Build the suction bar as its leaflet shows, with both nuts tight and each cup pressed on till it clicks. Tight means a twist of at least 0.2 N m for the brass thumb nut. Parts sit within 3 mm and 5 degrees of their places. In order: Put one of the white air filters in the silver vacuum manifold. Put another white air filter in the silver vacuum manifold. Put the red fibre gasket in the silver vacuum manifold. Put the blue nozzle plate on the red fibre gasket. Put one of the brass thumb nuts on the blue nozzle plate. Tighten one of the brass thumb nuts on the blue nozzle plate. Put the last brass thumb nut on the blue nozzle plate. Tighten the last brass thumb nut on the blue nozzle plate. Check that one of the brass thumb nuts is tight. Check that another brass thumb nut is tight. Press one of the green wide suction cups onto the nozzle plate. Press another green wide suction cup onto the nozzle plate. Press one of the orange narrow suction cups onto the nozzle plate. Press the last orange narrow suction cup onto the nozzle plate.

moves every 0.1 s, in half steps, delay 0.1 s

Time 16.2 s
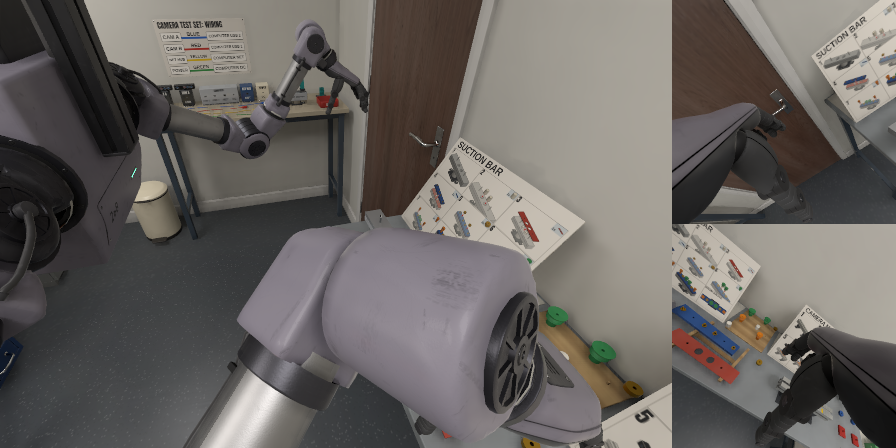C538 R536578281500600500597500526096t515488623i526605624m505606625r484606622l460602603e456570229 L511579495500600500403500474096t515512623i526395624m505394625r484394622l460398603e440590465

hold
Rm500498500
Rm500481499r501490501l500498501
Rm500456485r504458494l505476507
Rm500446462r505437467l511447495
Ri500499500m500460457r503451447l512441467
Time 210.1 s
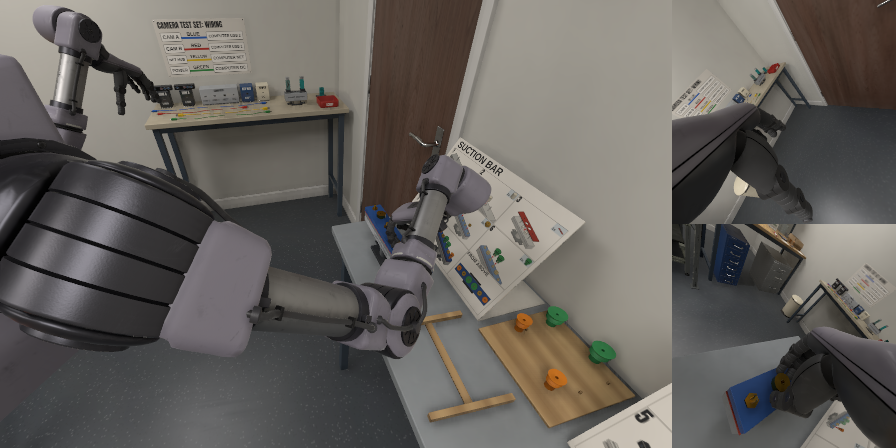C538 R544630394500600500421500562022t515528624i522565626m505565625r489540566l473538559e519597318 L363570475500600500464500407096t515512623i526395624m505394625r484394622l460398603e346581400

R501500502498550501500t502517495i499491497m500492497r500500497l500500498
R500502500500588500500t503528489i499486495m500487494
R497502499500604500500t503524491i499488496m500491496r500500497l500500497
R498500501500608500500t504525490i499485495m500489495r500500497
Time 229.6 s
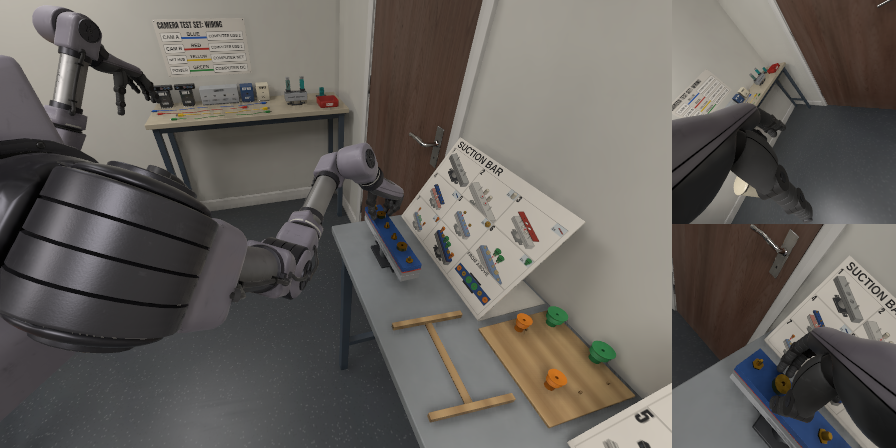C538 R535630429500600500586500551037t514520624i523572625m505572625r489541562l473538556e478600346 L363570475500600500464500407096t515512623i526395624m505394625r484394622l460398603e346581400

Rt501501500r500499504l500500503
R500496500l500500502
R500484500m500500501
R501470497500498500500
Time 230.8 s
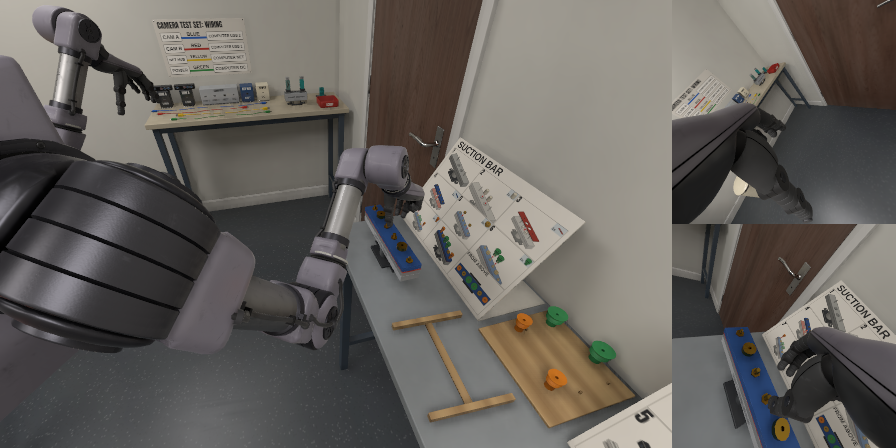C538 R541620404501600501555499583038t515520624i523573625m505573625r489540566l473538559e492611323 L363570475500600500464500407096t515512623i526395624m505394625r484394622l460398603e345581400

R514532442499466503500
R510536462499468503500
R505530482501480502500
R501520494
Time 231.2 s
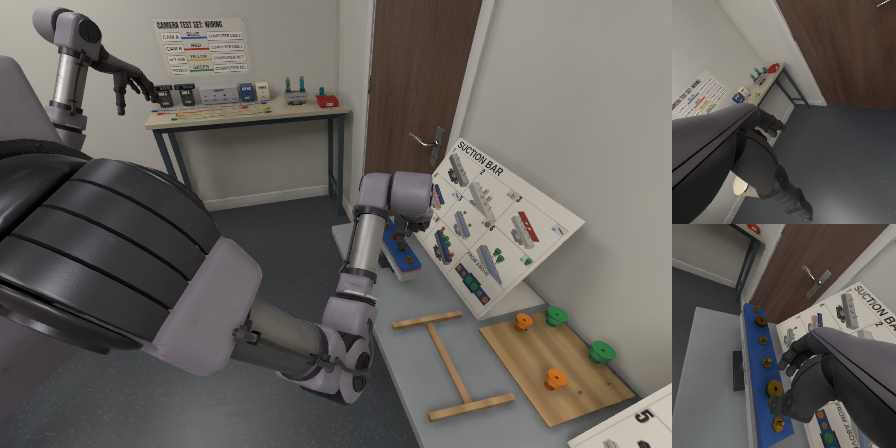C538 R544626395500600500536500593038t515520624i523573625m505573625r489540566l473538559e501613308 L363570475500600500464500407096t515512623i526395624m505394625r484394622l460398603e345581400

R500516500
R500514500
R500512500
R500510500
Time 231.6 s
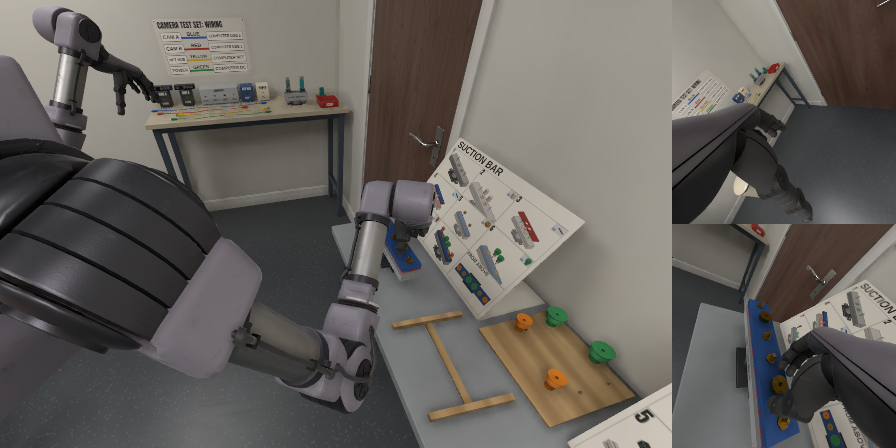C538 R544629395500600501536500593038t515520624i523573625m505573625r489540566l473538559e501613306 L363570475500600500464500407096t515512623i526395624m505394625r484394622l460398603e346581400

R500508500
hold
hold
hold
R501498502499500498500i500501500
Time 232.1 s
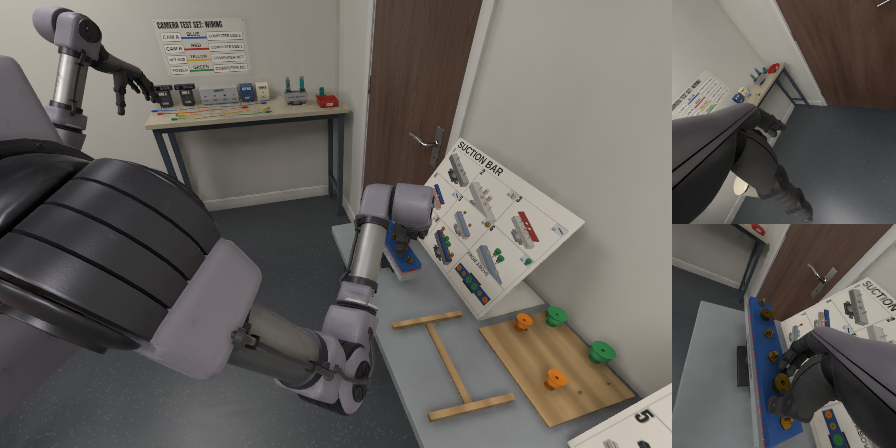C538 R544630395500600501536500593038t515520624i523573625m505573625r489540566l473538559e501613306 L363570475500600500464500407096t515512623i526395624m505394625r484394622l460398603e346581400

Rt501507499i500498500m500497499
Rt500501500i500499500m500499500
Rt500503500i500496500m500496500
Rt500504501i499494501m500493501
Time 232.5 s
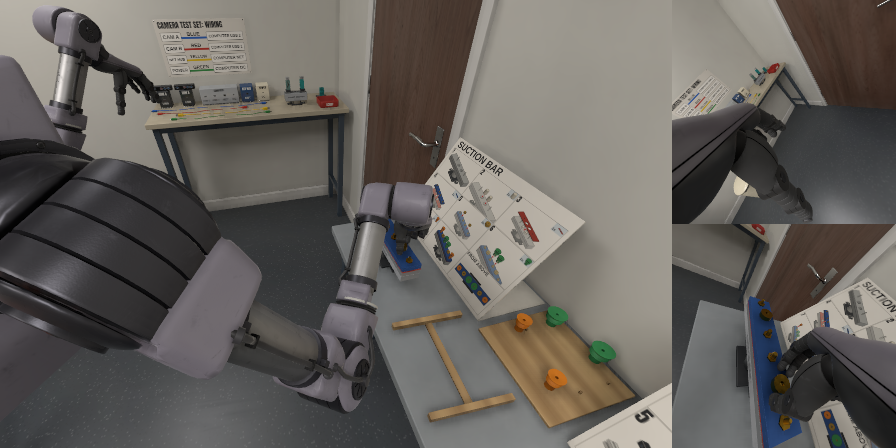C538 R544630395500600500536500593033t515523624i523572625m505571625r489540566l473538559e500613307 L363570475500600500464500407096t515512623i526395624m505394625r484394622l460398603e346581400

Rt500509500i499491500m500490500
Rt500510500i499490500m500489500
Rt500499500i499494500m500495500
Rt501505498i500497499m500497498
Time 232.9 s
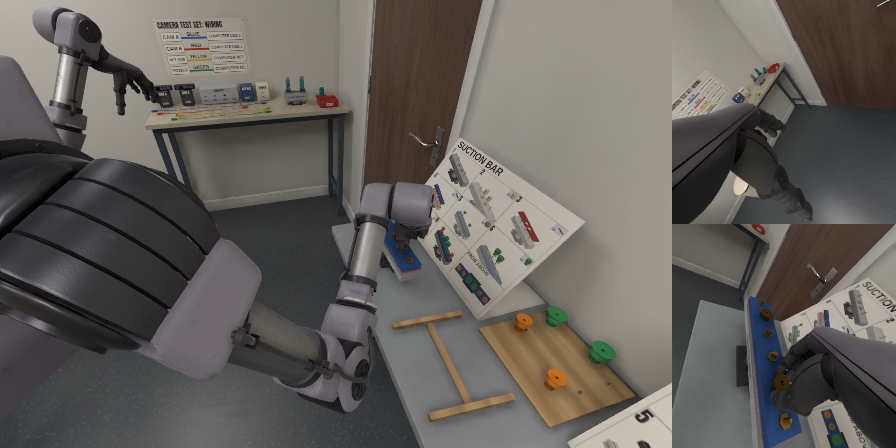C538 R544630395500600500536500593021t515527625i522563626m505562626r489540566l473538559e500613307 L363570475500600500464500407096t515512623i526395624m505394625r484394622l460398603e346581400

Rt502520493i499492496m500492495r500501498l500500498
Rt503533487i499486494m500487493r500500497
R500500500500504500500t504535486i499483494m500484493r500500497l500500497
R501498502500530500500t504533486m500484493r500500497
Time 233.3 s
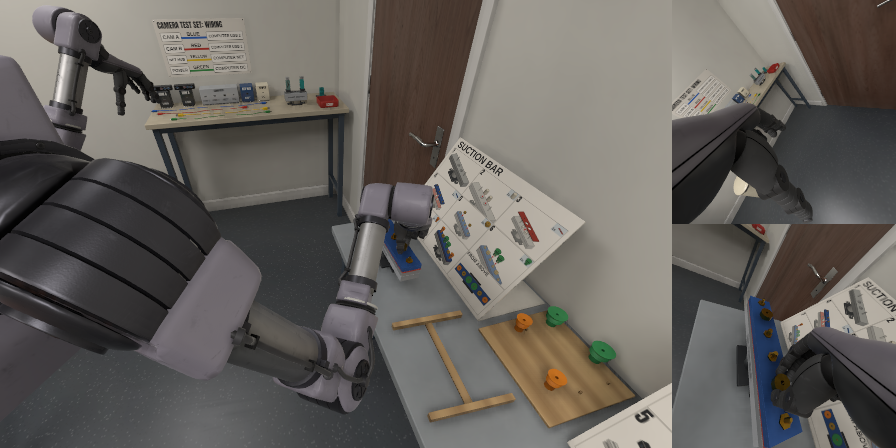C538 R544630395500600500537500593017t514530624i522563625m505561625r489540563l473538557e500613307 L363570475500600500464500407096t515512623i526395624m505394625r484394622l460398603e346581400

R501498502500554500500r500500497l500500498
R499498503500540500500t506533486r500500497l500500498
R501498502499516498500r500501497l500500498
hold
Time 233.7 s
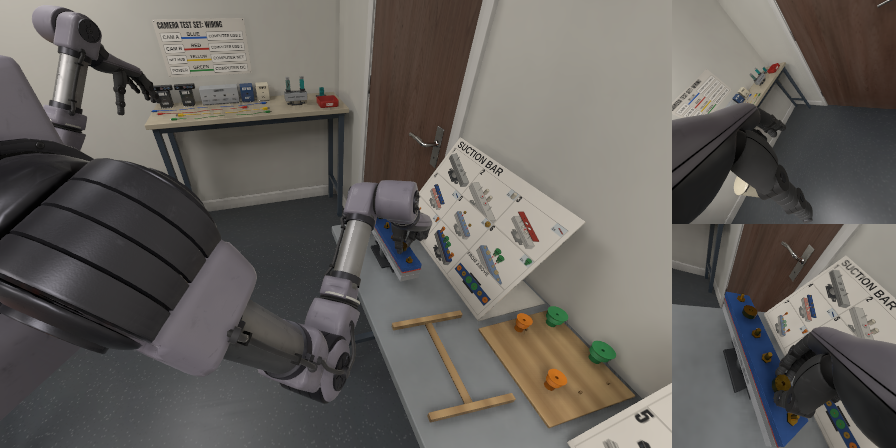C538 R544630395500600500560500580017t510530624i522561625m505561625r489540560l473538554e494615311 L363570475500600500464500407096t515512623i526395624m505394625r484394622l460398603e346581400

Rt511534485i499485494m500484492r500501498l500501498
hold
Rr500501498l500501498
R501500502500514500500
R501500502500538500500
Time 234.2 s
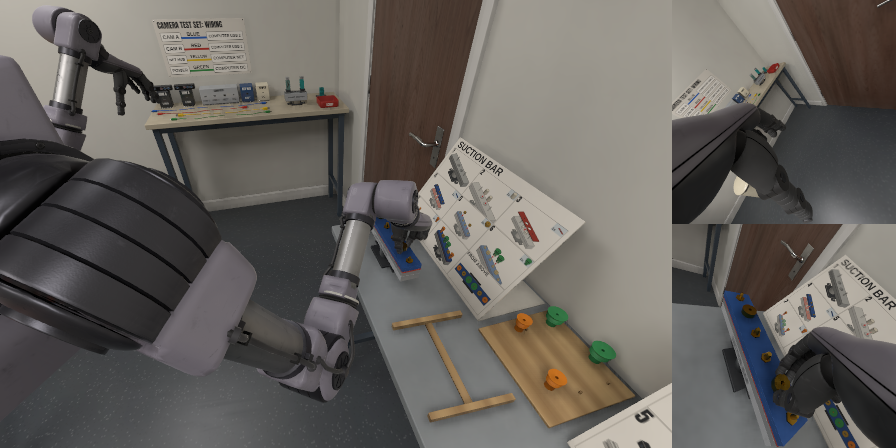C538 R544630395500600500563500578017t511530624i522562625m505561625r488542556l473539552e492615312 L363570475500600500464500407096t515512623i526395624m505394625r484394622l460398603e346581400

R501498502500542500500t511534485r500501500l500501499
R499498503500522500500
hold
hold
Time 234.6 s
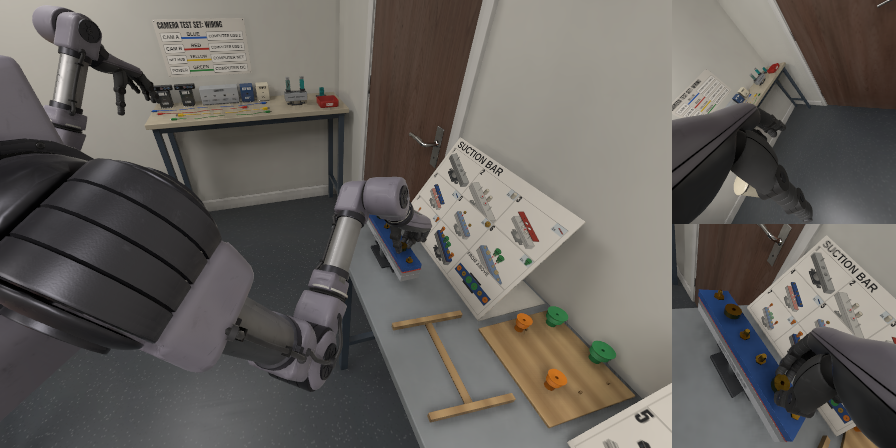C538 R544630395500600500576500566017t510530624i522561625m505561625r488543556l472540551e488615315 L363570475500600500464500407096t515512623i526395624m505394625r484394622l460398603e346581400

Rt514534485
Rt508518495i499492498m500492497
Rt499500500i500499500m500499500
Rt500499500i500501500m500501500
hold
Rt501501500i500501500m500501500
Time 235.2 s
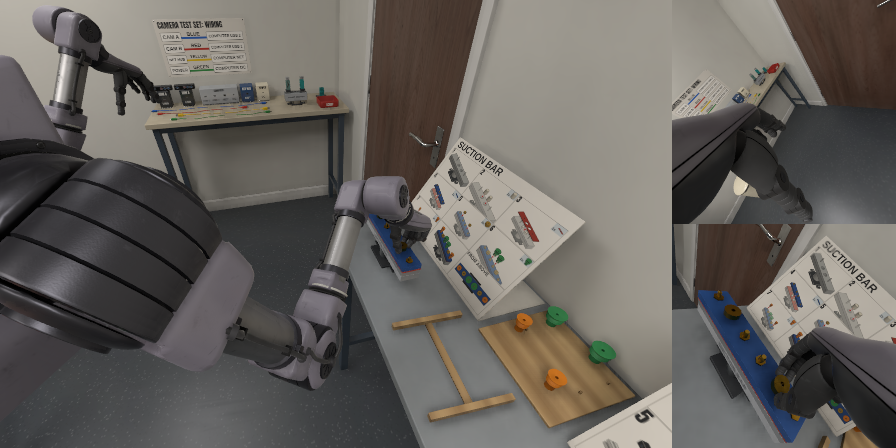C538 R544630395500600500576500565022t509527624i522563625m505563626r488543556l472540551e488615315 L363570475500600500464500407096t515512623i526395624m505394625r484394622l460398603e346581400

Rt501500500i500501500
Rt502496500i501505500m500505500
Rt504493500i501509500m500509500r500498504l500499504
Rt506493500r500497506l500499505
Rt504497500r500497507l500499505
Rt502500500r500499505l500499504
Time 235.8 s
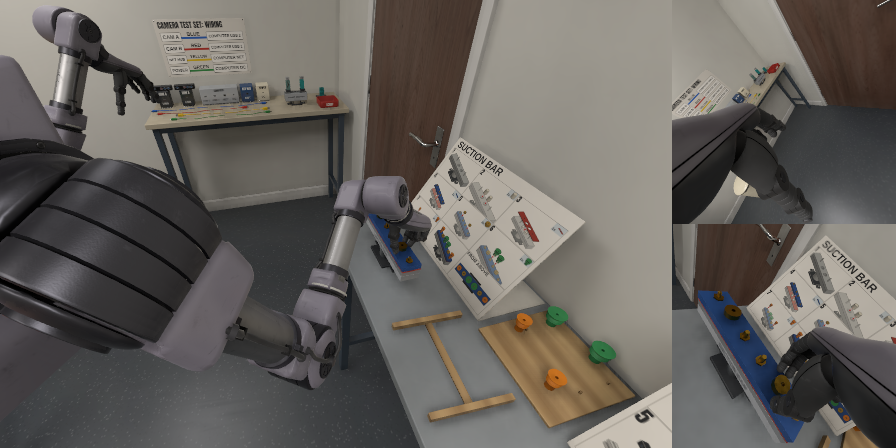C538 R544630396500600500576500565037t514520624i523572625m505572626r489540561l473539555e488615316 L363570475500600500464500407096t515512623i526395624m505394625r484394622l460398603e346581400

Rt500502500r500500504l500499504
R500492500
R500478500t500501500
R504468495503504501500
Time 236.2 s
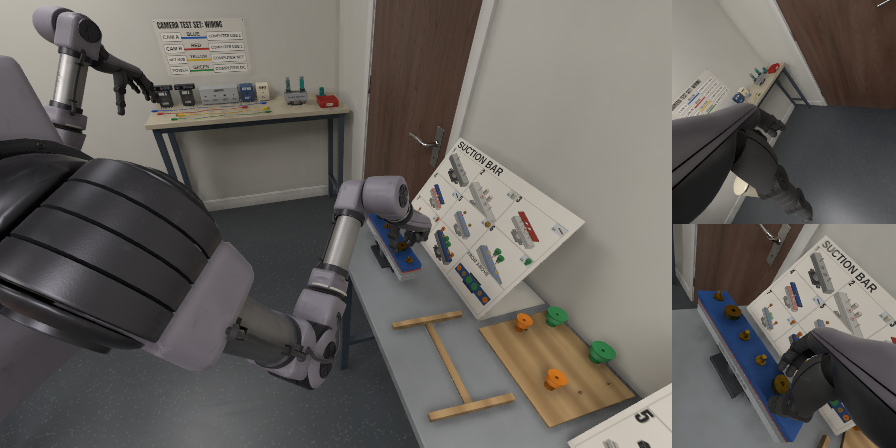C538 R544629396500600500576500565036t515521624i523572625m505572626r489540566l473538559e488615316 L363570475500600500464500407096t515512623i526395624m505394625r484394622l460398603e346581400

R511466488506510501500
R523470473507514503500
R534476458509516503500
R543488445511518502500
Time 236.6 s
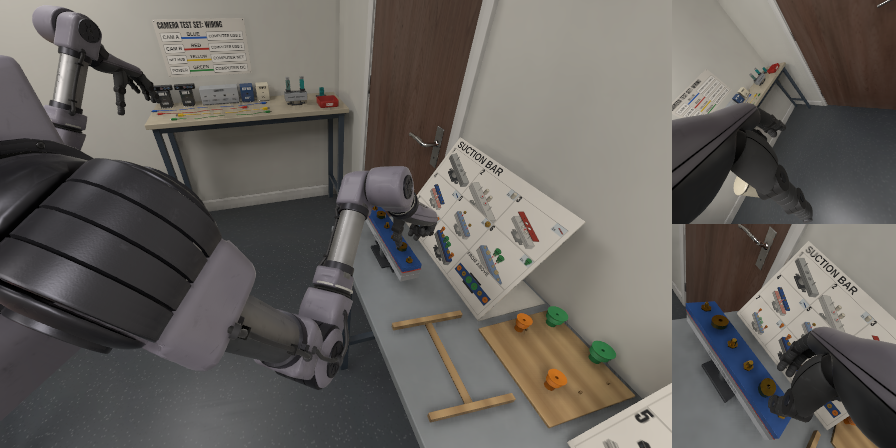C538 R547622392499600504581498559036t515521624i523572625m505572626r489540566l473538559e495614311 L363570475500600500464500407096t515512623i526395624m505394625r484394622l460398603e345581400

R544504444511518502500
R539512450511516502500
R532516462511514502500
R519512478508510502500
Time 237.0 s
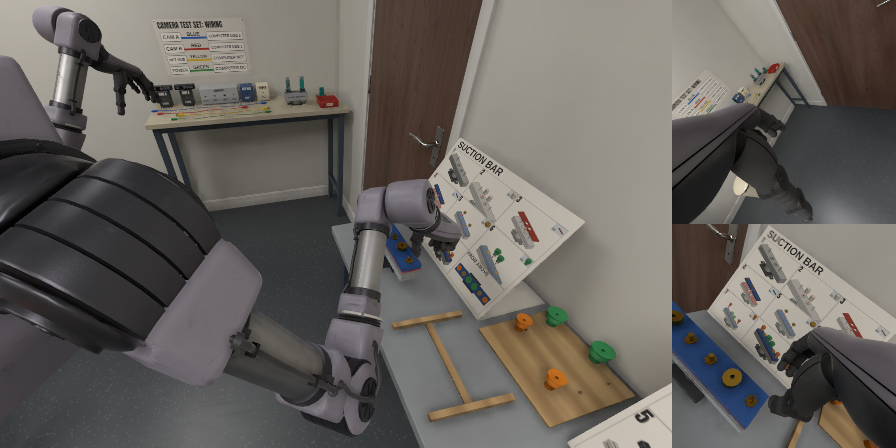C538 R556623380499599513588495547036t515521624i523572625m505572626r489540566l473538559e505613294 L363570475500600500464500407096t515512623i526395624m505394625r484394622l460398603e345581400

R508506490
hold
hold
hold
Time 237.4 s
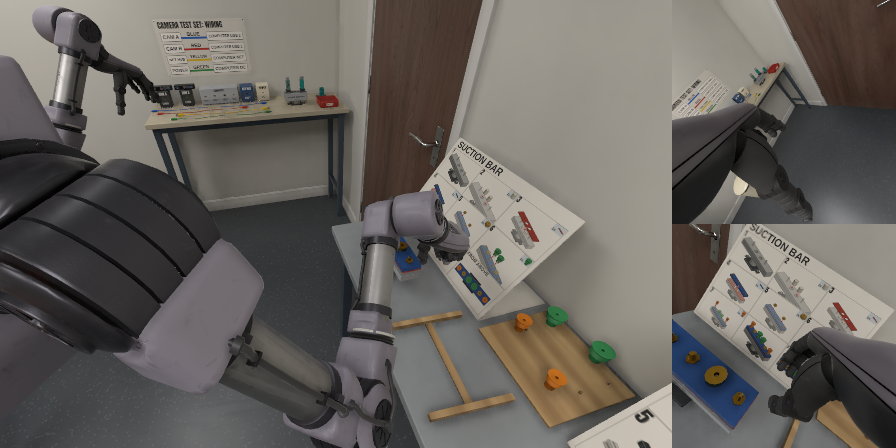C538 R558624379499599516589494544036t515521624i523572625m505572626r489540566l473538559e506612292 L363570475500600500464500407096t515512623i526395624m505394625r484394622l460398603e345581400

Rt500499501i500502501m500499499
Rt500492501i501510502m500491495
Rt500481502i502521502m500476477
Rt500472499i502526499m500475462
Rt501475497i502521497m500485462
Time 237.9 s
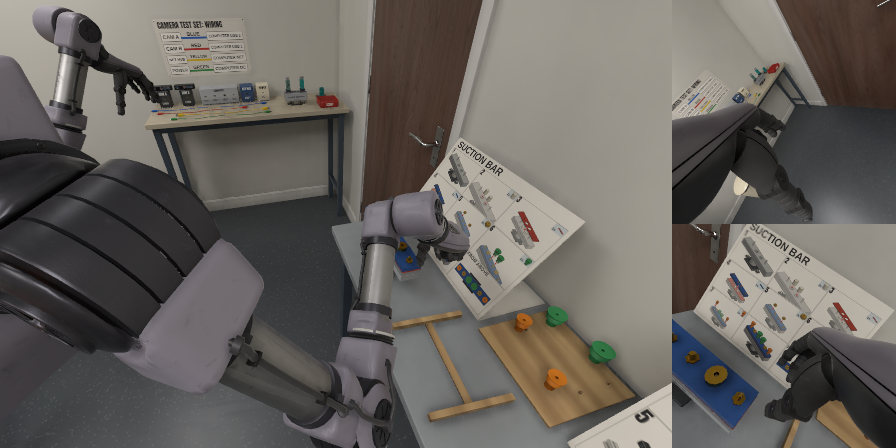C538 R558624379499599516589494544054t514502626i525594627m505548601r489540566l473538559e506612292 L363570475500600500464500407096t515512623i526395624m505394625r484394622l460398603e346581400

Rm500495477
Rm500498491
Rm500499494
hold
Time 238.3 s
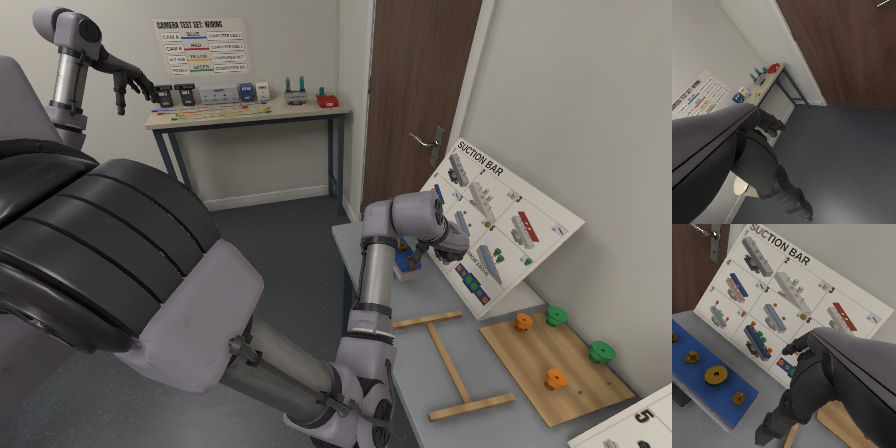C538 R558624379499599516589494544071t515488623i526605625m505543577r489540566l473538559e506612292 L363570475500600500464500407096t515512623i526395624m505394625r484394622l460398603e346581400

R506500487503508501500
R517500464509520503500
R526502442514528500500t500503501i500497501
R529504428514532496500t499507501i499494501
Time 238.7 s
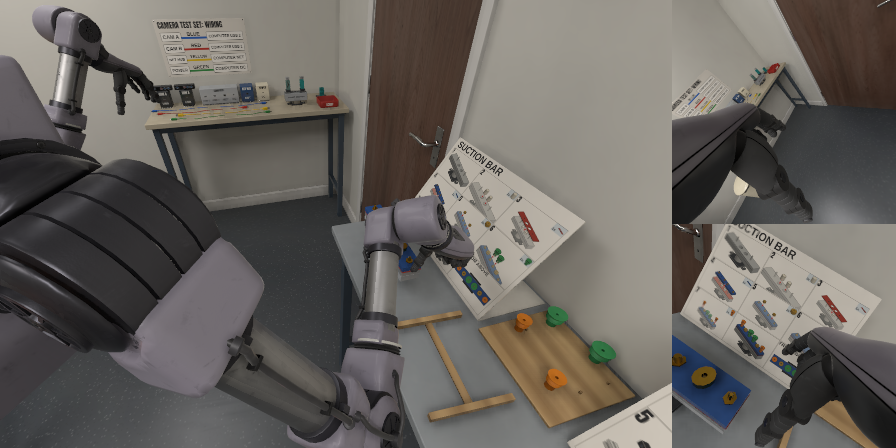C538 R560624374499598520593493535071t515488623i526605625m505543574r489540566l473538559e509611287 L363570475500600500464500407096t515512623i526395624m505394625r484394622l460398603e345581400

R531508424514532493500t499510501i499491501
R538512424513532491500t500510501i499490500
R549516429513532491500t500510500i499490500
R559520434514532493500t500510500i499490500
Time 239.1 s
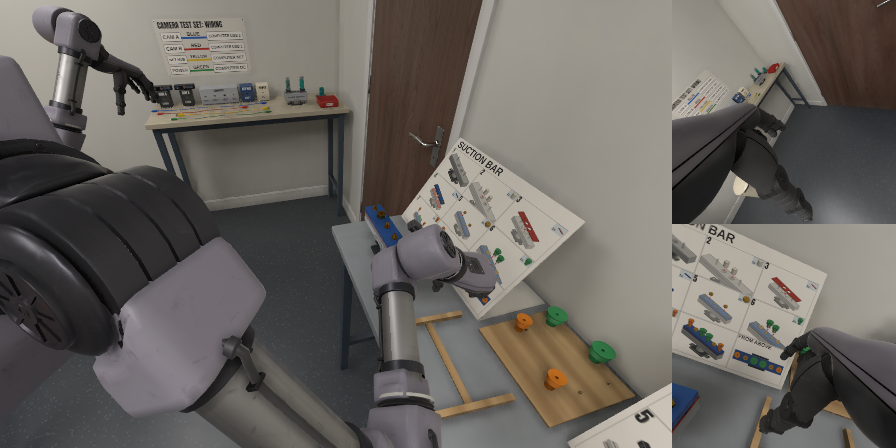C538 R570626356513594530599484507051t515501625i525591626m505543574r489540566l473538559e518599261 L363570475500600500464500407096t515512623i526395624m505394625r484394622l460398603e345581400

R571522440515532497500t500511500i499490500
R585522450517530501500t500506500i500495500
R594520464521528506500t500509500i499493500m500500499r500500499l500500499
R600520476523526509500t500499500i500499500m500501500r500500501l500500501
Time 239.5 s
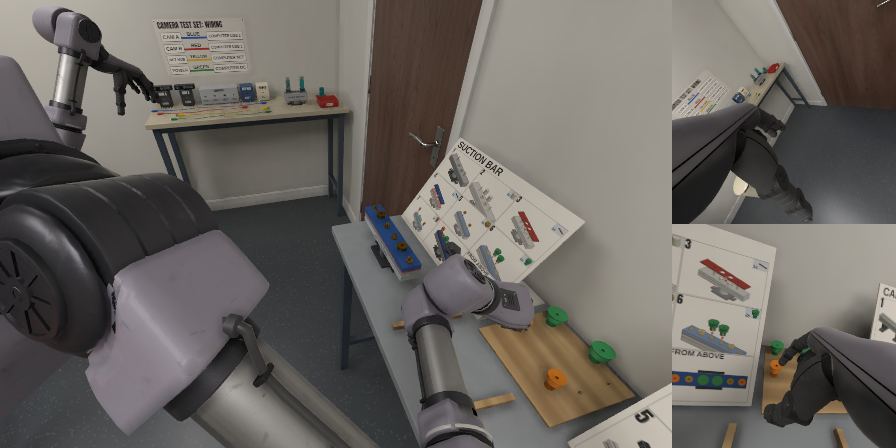C538 R588631346520590539598486483036t515511625i524581626m505543574r489540566l473538559e528585253 L363570475500600500464500407096t515512623i526395624m505394625r484394622l460398603e345581400

R601518485524524510500t500501500i500497500m500501500r500500501
R599516494527522511500i500497500m500500501l500500501
R596516503528522510500t501515498i499483497m500499498r500500498l500500498
R588518509527522508500t500499500i500500499m500499500r500500499l500500499
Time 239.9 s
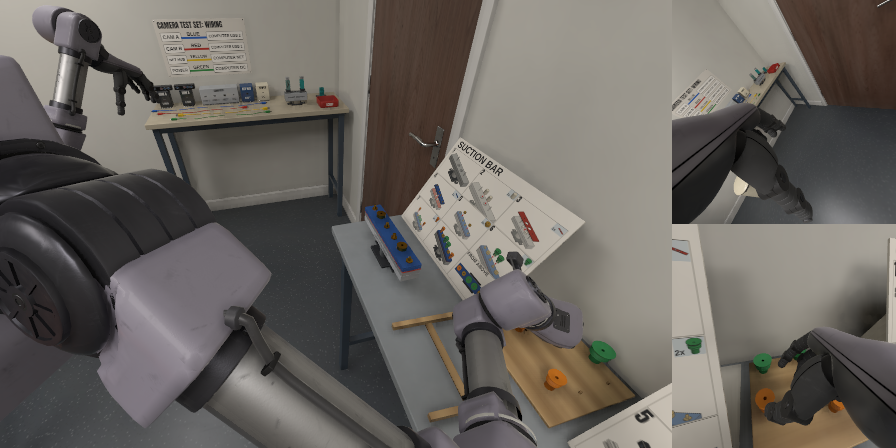C538 R610634344520583552594499465028t515515624i523574625m505544574r489540566l473538560e530586261 L363570475500600500464500407096t515512623i526395624m505394625r484394622l460398603e346581400

R571524513525524505500t499500500i500504500
R551528514524526501500t500495500i501509501m500500501r500500501l500500501
R526524514516520499500t500499500
R510514508507510500500i500501500
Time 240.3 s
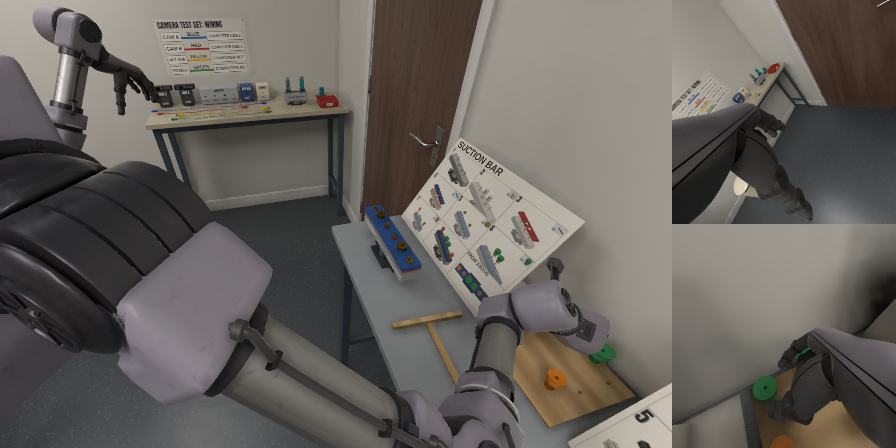C538 R623639347527574562587509451031t515515624i523578625m505543574r489540566l473538559e528594274 L363570475500600500464500407096t515512623i526395624m505394625r484394622l460398603e346581400

hold
hold
hold
hold
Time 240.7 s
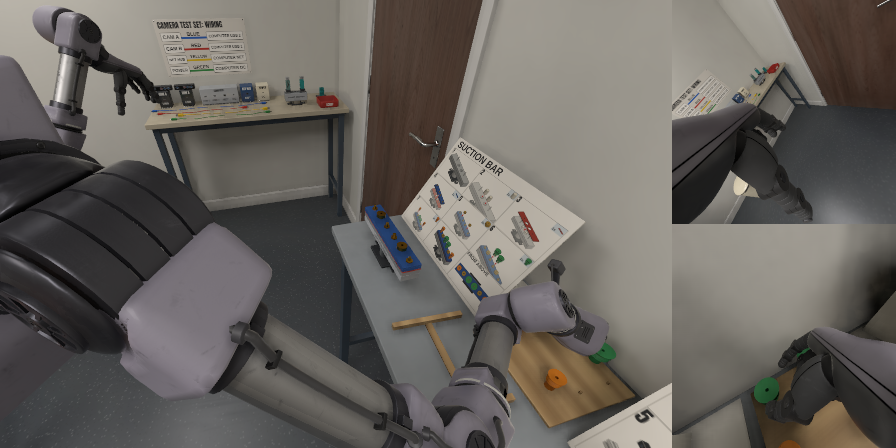C538 R623640347528573562586509450032t515514624i523579625m505543574r489540566l473538560e527595275 L363570475500600500464500407096t515512623i526395624m505394625r484394622l460398603e346581400

R499500503
R499500503
hold
R498500501
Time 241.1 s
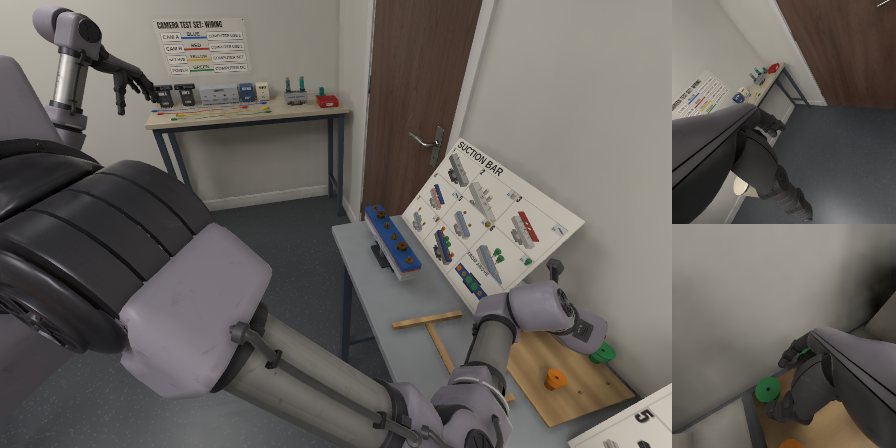C538 R623639348528573562586509450032t515514624i523579625m505543574r489540566l473538560e527595275 L363570475500600500464500407096t515512623i526395624m505394625r484394622l460398603e346581400

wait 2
R502514506
R506526513
R508530519502500499500
R507530517
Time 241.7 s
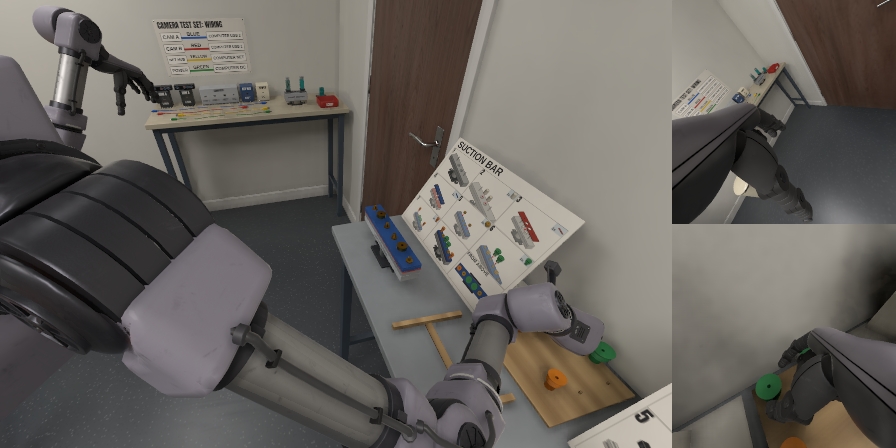C538 R624643350528573562586509450032t515514624i523579625m505543574r489540566l473538560e526598281 L363570475500600500465500407096t515512623i526395624m505394625r484394622l460398603e346581400

R506526513
R505520511
hold
R501502502
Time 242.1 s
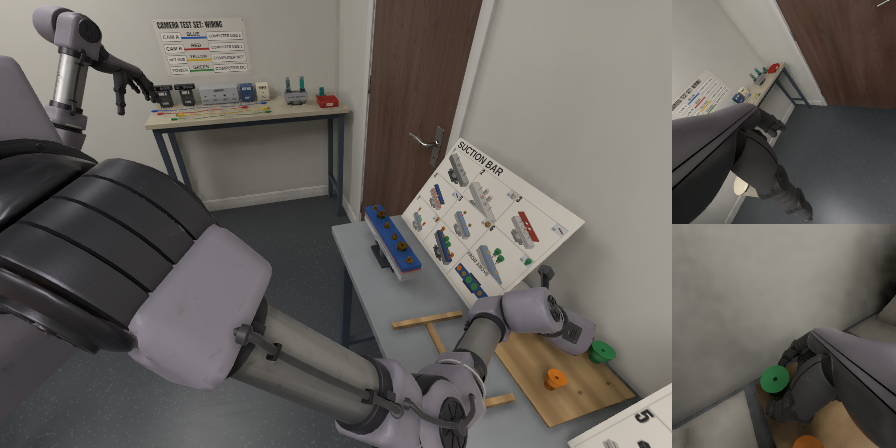C538 R625648353528573562586509450032t515514624i523578625m505543574r489540566l473538560e524600287 L363570475500600500464500407096t515512623i526395624m505394625r484394622l460398603e346581400

hold
R500500500t500502500i500499500
Rt500506500i500495500
Rt500509500i499492500
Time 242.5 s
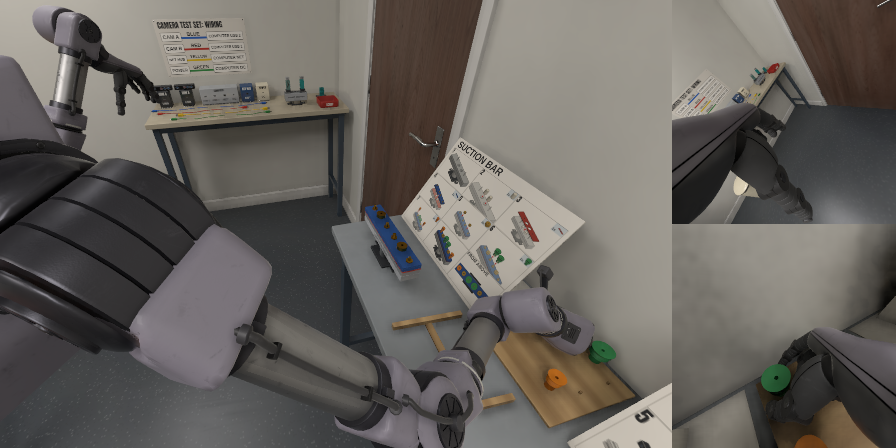C538 R625648353528573562586509450030t515515624i523578625m505543574r489540566l473538560e524600287 L363570475500600500464500407096t515512623i526395624m505394625r484394622l460398603e346581400

Rt500511500i499490500
Rt500510500i499490500
Rt501504499i500495499m500500499r500500499l500500499
Rt501512496i499488496m500500497r500500497l500500498
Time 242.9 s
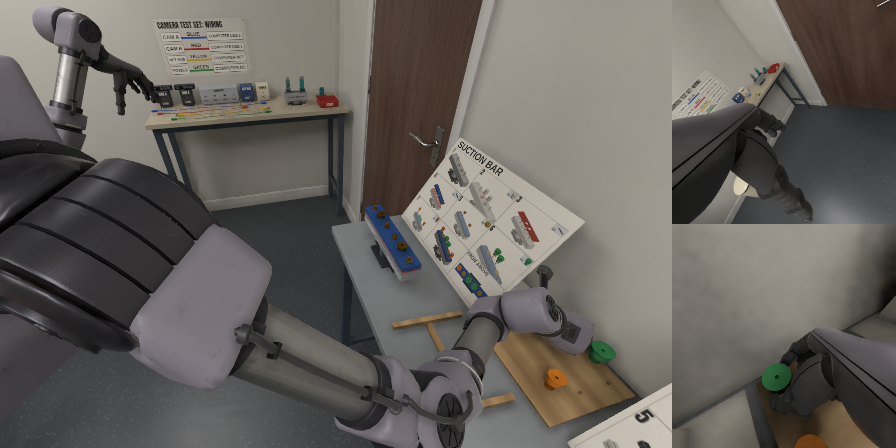C538 R625648353528573562586509450017t515524625i522569626m505543574r489540566l473538560e524600287 L363570475500600500464500407096t515512623i526395624m505394625r484394622l460398603e346581400

Rt502521494i498480493l500500497
Rt502522493i498480493m500500497r500500497
Rt503522494i498479493m500500497r500500497l500500498
Rt505522494i498478493m500500497r500500497l500500498
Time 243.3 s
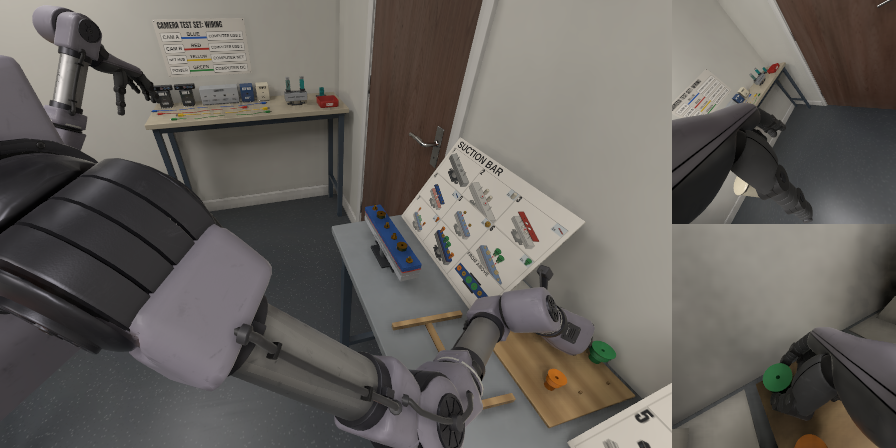C538 R625648353528573562586509450015t513526624i522568625m505543571r489540563l473538557e524600287 L363570475500600500464500407096t515512623i526395624m505394625r484394622l460398603e346581400

Rm500500497r500500497l500500498
Rm500500497r500501497l500500498
hold
Ri498478492m500500497r500501498l500501498
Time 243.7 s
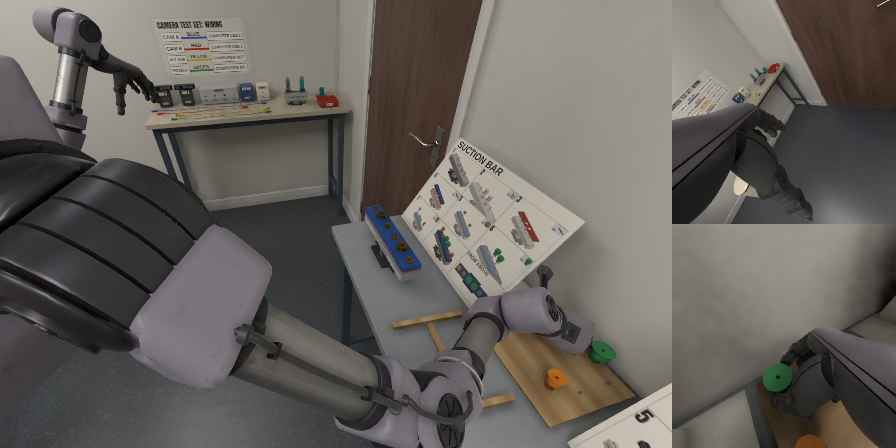C538 R625648353528573562586509450015t513526624i522568625m505543566r488541558l473538553e524600287 L363570475500600500464500407096t515512623i526395624m505394625r484394622l460398603e346581400

hold
R502500499
Rm500501498r500501499l500501498
hold
hold
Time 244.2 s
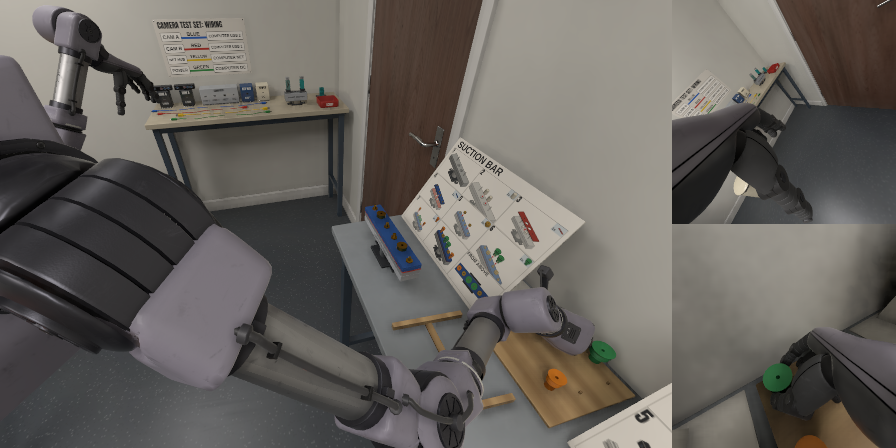C538 R625648353528573562586509450015t513526624i522567625m505544563r488542556l472539551e524600287 L363570475500600500464500407096t515512623i526395624m505394625r484394622l460398603e346581400

R500488500
R499474498
R491462489499502498500
R475454481497504495500
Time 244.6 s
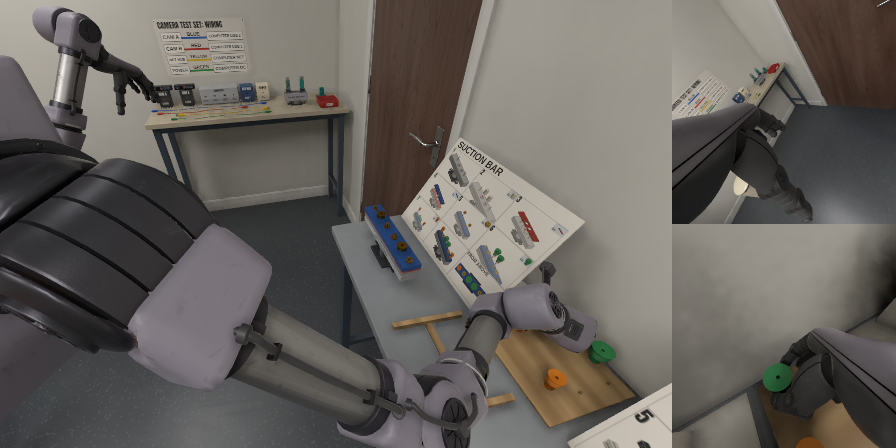C538 R624643352529573562586508449015t513526624i522567625m505544563r488542556l472540551e525598282 L363570475500600500464500407096t515512623i526395624m505394625r484394622l460398603e345581400

R454450468493500490500t506522493m500501500r500501499l500501500
R437452460493494486500
R423456465492488481500
R414462476492482481500
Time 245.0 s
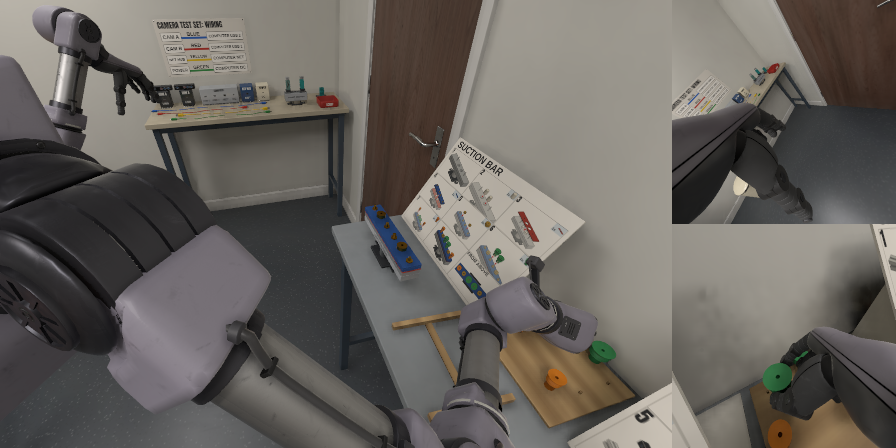C538 R612633344536573559587496452016t515526624i522568625m505545563r488543555l472540551e527591260 L363570475500600500464500407096t515512623i526395624m505394625r484394622l460398603e345581400

R407468495493478483500
R402472512494478484500
R409478532498476489500
R416482551501472494500
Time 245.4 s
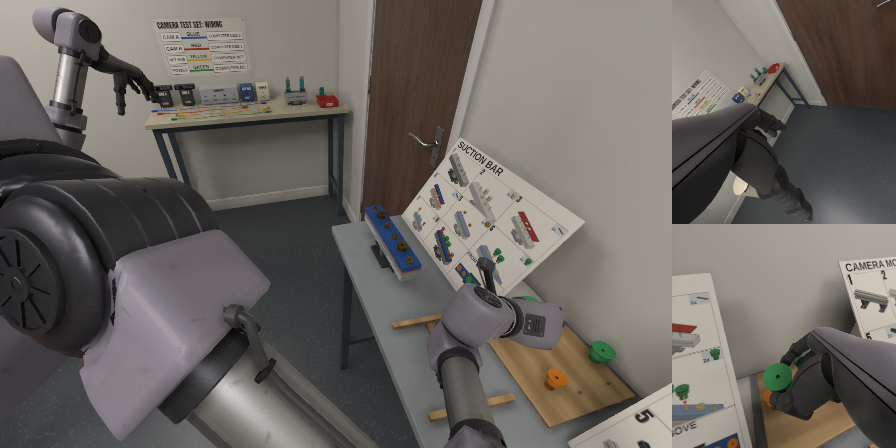C538 R591626346535571561593484467016t515526624i522568625m505545563r488543555l472540551e526583248 L363570475500600500464500407096t515512623i526395624m505394625r484394622l460398603e345581400

R427484563500470500500
R432484572501468504500
R439486577502466506500
R445486580500468507500
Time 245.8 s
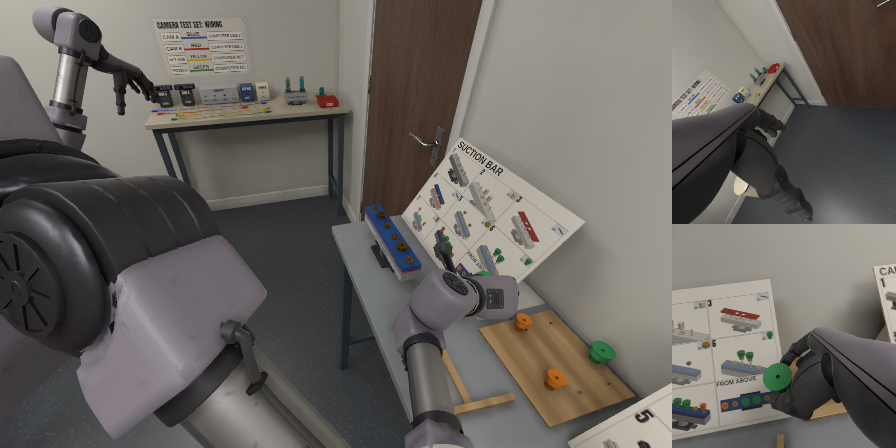C538 R575623361518571568598486489016t515526624i522568625m505545563r488543555l472540551e520593252 L363570475500600500464500407096t515512623i526395624m505394625r484394622l460398603e346581400

R449486582499468510500
R451488586499466513500
R454488586496466512500
R455488588496468512500
